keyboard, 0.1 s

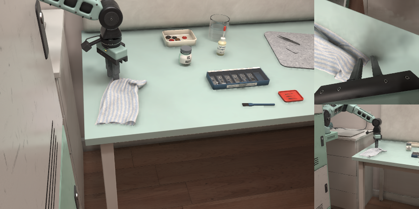R -131 640 947, 0 100 0, -67 0 74, 24. Camera 1407, 2 63 78, 100 -3 0

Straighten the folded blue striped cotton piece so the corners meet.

> a1
